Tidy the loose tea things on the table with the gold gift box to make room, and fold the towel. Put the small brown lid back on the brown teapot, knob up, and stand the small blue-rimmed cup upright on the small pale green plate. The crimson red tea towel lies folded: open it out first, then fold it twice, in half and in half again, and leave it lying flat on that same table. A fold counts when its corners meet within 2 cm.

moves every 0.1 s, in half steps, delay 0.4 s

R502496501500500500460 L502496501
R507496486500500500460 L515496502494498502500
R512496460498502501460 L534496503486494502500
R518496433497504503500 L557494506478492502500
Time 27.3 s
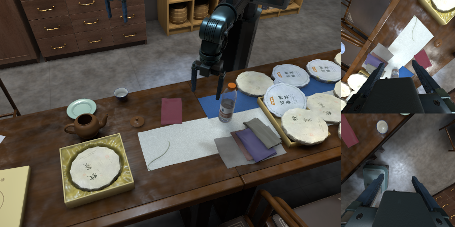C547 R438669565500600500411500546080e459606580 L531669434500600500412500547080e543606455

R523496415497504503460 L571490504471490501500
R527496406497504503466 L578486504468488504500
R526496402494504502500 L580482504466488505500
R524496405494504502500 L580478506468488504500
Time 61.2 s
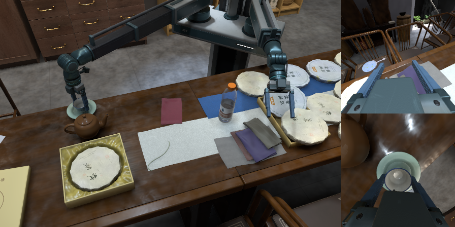C547 R396738487500600500419500559070e413675506 L607703436494544410400500506080e613675517

hold
R501496502500500500510
hold
hold
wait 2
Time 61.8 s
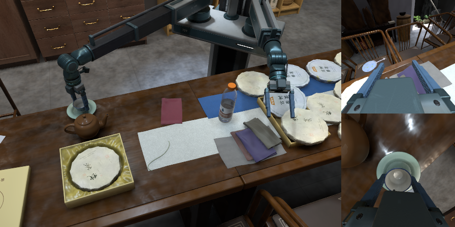C547 R396738487500600500419500559070e413675506 L607703436494544410400500506080e613675517

R502496499
hold
hold
R501496502
hold
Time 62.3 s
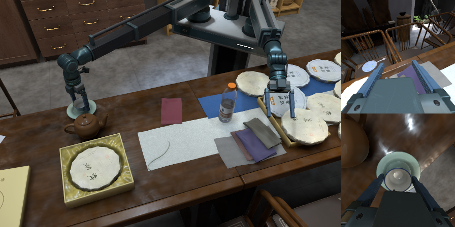C547 R396738487500600500419500559080e413675506 L607703436494544410400500506080e613675517

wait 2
L501496502
R501486502e500490500 L501488502e500490500
R501472502e500476500 L501472502e499476498
R501456502e500462500 L501458502e500462500
R501454502e500458500 L501454502e499458498
R500462500e500466500 L502462501e499466498
R502478499e500482500 L502480501e499482498
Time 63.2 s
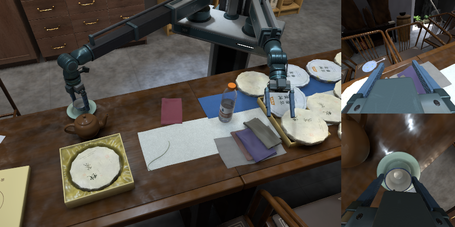C547 R396737487500600500419500559080e413675506 L607702436494544410400500506080e613675517

hold
hold
R501498502
hold
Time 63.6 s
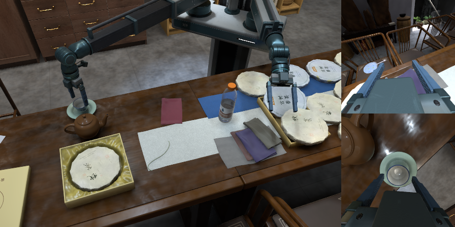C547 R396729487500600500419500559080e413667506 L607694436494544410400500506080e613667517

R503496503500500500497
R525496502502496499500
R556496502504492501500
R585496500506488500500
R600496503506484500497
R606496503508482500500
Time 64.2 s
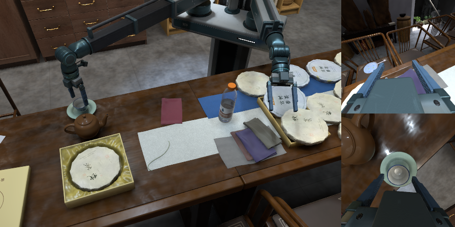C547 R396729487500600500419500559080e413666506 L607694436494544410400500506080e613666517

R609496504508484500497
R608496502508484498500
R608496502508482498497
R606496503508482498500
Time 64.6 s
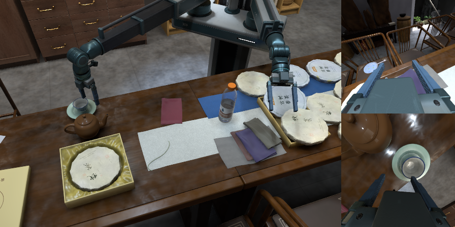C547 R411729487500600504414498552074e427666505 L607694436495544410400500506080e613666517

R606496503508484498497
R608494502508484498500
R606494503510484497497
R608494502509484496500
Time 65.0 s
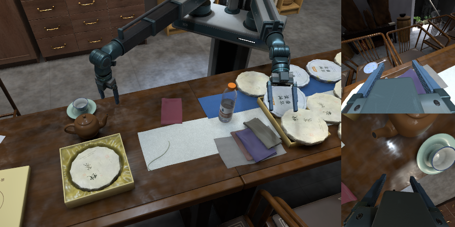C547 R434729488499600509409496540068e448666503 L607694436494544410400500506080e613666517

R608494502507484496497
R608494502507484496500
R609492504507484496497
R606492503509484496500
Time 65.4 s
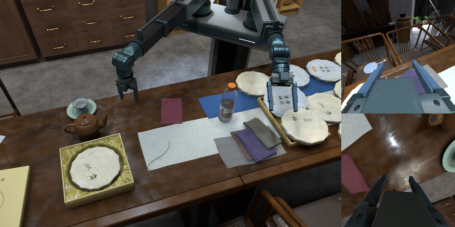C547 R456729488499599515404495528062e468667501 L607694436494544410400500506080e613667517

R606492503509484496500
R606492503507484496500
R604492503507484494500
R594492504507486494500
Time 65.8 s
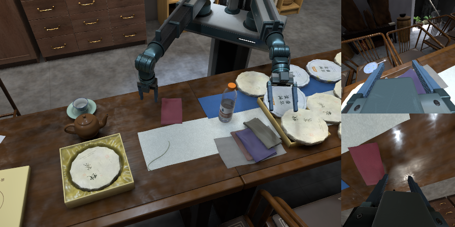C547 R479728488499598521401496517056e488667499 L607694436494544410400500506080e613667517

R575494503505490497500
R546494502503494497500
hold
L499496502
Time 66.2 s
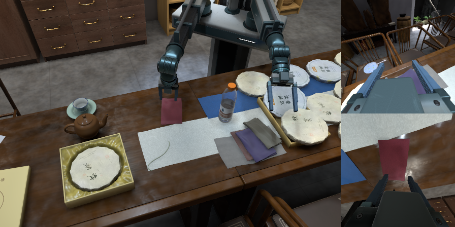C547 R502727488499596527400498504056e507667496 L607694436494544410400500506080e613667517

hold
R501496502500500500497
R505498503498502501500
R511498503498504499500
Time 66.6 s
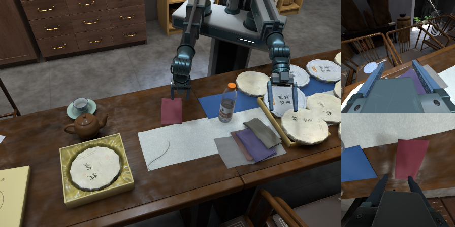C547 R512727488499595530400499499056e516667495 L607694436494544410400500506080e613667517

hold
hold
R501496502500500500497
hold
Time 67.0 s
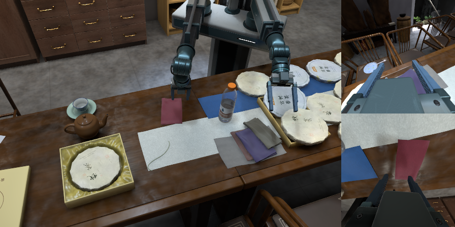C547 R513727488500596529400500500056e516667495 L607694436494544410400500506080e613667517

R501496502500500500497
hold
R501496502500500500497
hold
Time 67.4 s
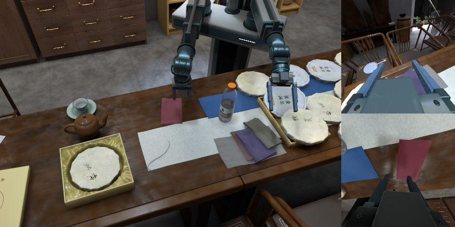C547 R514727488501596529400500501050e517667495 L607694436494544410400500506080e613667517

R499496502500500500497
hold
R501498502498500501497
R501504502 L501504502
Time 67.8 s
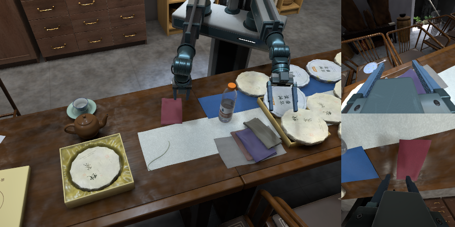C547 R514727488501596529400500501044e517667495 L607694436494544410400500506080e613667517

R501518502500500500497e500520500 L501518502e500520500
R499536502e500536500 L501536502e500536500
R501548502500500500497e501546504 L501548502e499546498
R501554502e502546506 L501552502e499546498
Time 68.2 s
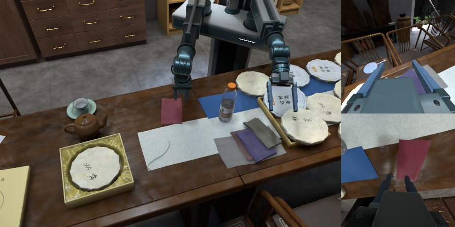C547 R514727488500596529400500501038e517667495 L607694436494544410400500506080e613667517

R501550502500500500497e501546504 L501548502e499546498
R501542502e499546498 L499540502e501546502
R499526502502500499497e499530496 L499524502e501530502
hold
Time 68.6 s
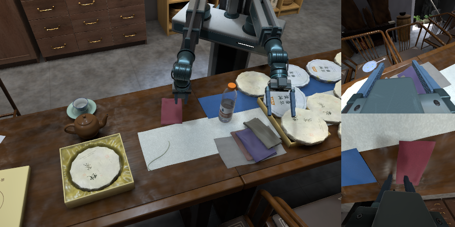C547 R514735488500596529400500501032e517673495 L607703436494544411400500506080e613673517

R501496502500500500497
hold
R501498502500500500497
hold
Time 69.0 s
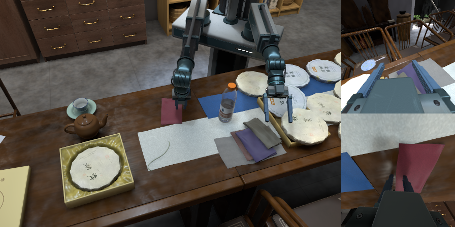C547 R513743488501596529400500501026e517682495 L607710436494544410400500506080e613682517

R502498501
R507496502
R507496502
hold
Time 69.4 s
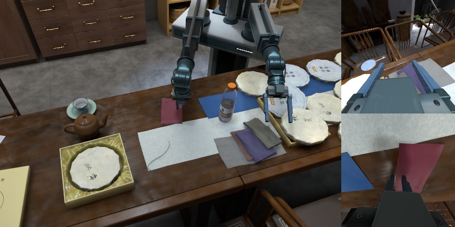C547 R514742488501596529400500501020e517682495 L607710436494544410400500506080e613682517

hold
hold
R501498502
R501500502 L501498502
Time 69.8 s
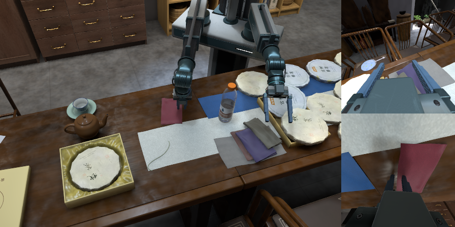C547 R515742488501596530400500501020e518682495 L607710436494544410400500506080e613682517

R501502502 L501502504
R501504502 L501504502
R501504502 L501504502
R501506502 L501504502
R501506502 L501506502
R501506502 L501506502
R501496502e501498502 L498496501e500498500
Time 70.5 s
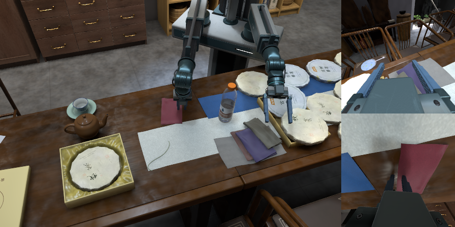C547 R515743488501596529400500501020e518683495 L607711436494544410400500506080e613683517

hold
R498496501500500500500
R498498501
L501496504
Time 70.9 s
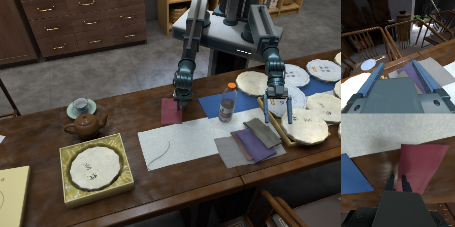C547 R515744488500596530400499501021e518685494 L608712437494544410400500506080e613685517

hold
R500498500499500498480 L501496502
hold
hold
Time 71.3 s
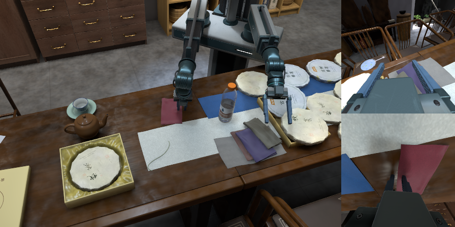C547 R515744488499596530400499501020e518684495 L607712436494544410400500506080e613684517

hold
hold
R499498502
hold
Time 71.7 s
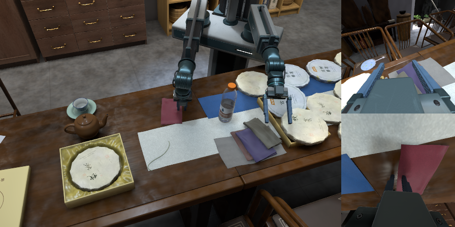C547 R515744488500596529400500501015e518684495 L607712436494544410400500506080e613684517

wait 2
R499496502 L501494502
R499488502e502492499 L501488502e500492500
R501482502e502484499 L501482502e500484500
R501482502e501484498 L499482502e500484500
hold
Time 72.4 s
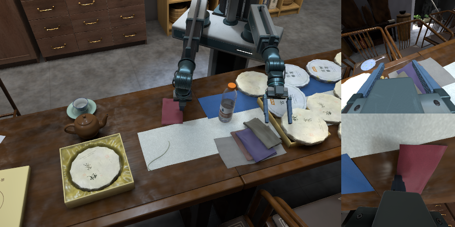C547 R515744488500596529400500501000e518684495 L607712436494544410400500506080e613684517

hold
hold
R501496502500500500522 L501496502
hold
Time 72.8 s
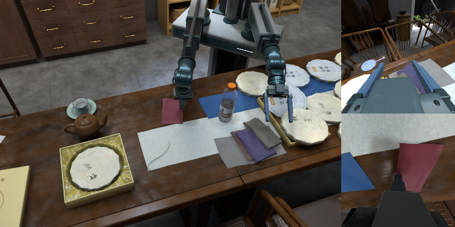C547 R515742488500596529400500501000e518682495 L607709436494544410400500506080e613682517

hold
hold
hold
hold
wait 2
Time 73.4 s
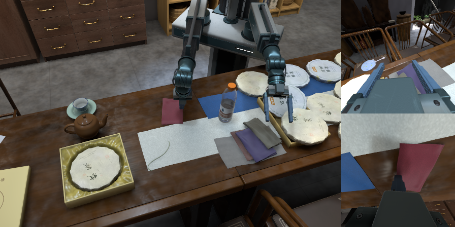C547 R515742488500595530400500501002e518682494 L607709436494544410400500506080e613682517

hold
hold
R501496504
R503498505
hold
R501498502
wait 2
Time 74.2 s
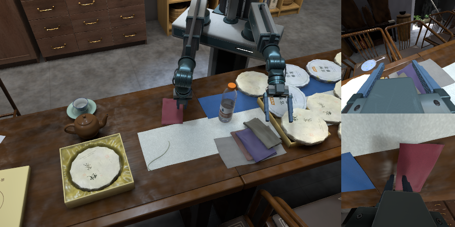C547 R515742488500595530400500501022e518681495 L607709436494544410400500506080e613681517

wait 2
R501500502 L501500502
R501502502 L501502502
R501504502 L501504502
R501506502 L501504504
R501506502 L499504504
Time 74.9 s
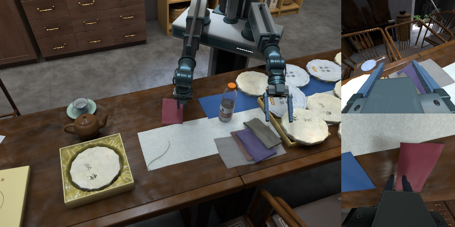C547 R515741488500596529400500501022e518681495 L607709436494544410400500506080e613681517

R501506502 L499506502
R501506502 L501506502
R501506502 L501506502
R501496502 L501496502
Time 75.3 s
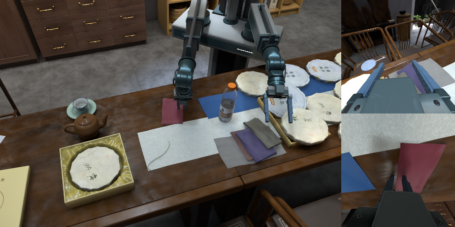C547 R515743488500596530400500501022e518683495 L607711436494544410400500506080e613683517

hold
hold
hold
hold
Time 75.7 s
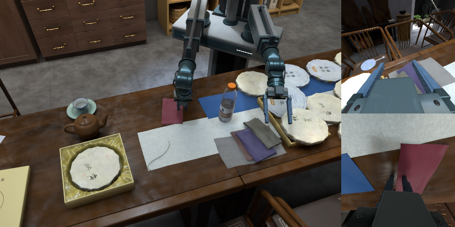C547 R515744489500596530400499501022e518685495 L608712437494544410400500506080e613685517

R501498502500500500478
hold
hold
hold
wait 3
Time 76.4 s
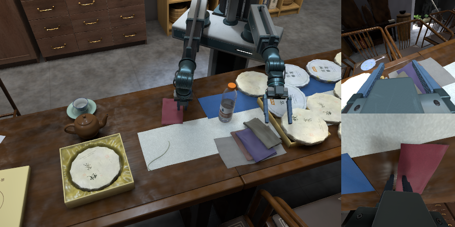C547 R515744488500596530400499501022e519684495 L607712436494544410400500506080e613684517

hold
hold
hold
R499496502 L499496502
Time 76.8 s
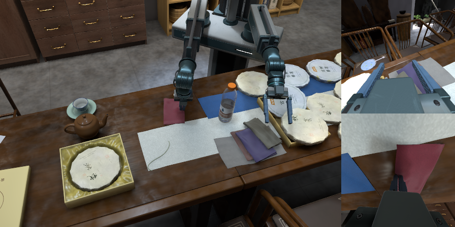C547 R515744489500596530400499501003e519684495 L607712436494544410400500506080e613684517

R499486502e498488501 L499486502e500488500
R498472501e498474501 L499472502e500474500
R499464502e498466501 L501462502e500466500
R499470502e498472501 L501468502e500472500
R501484502
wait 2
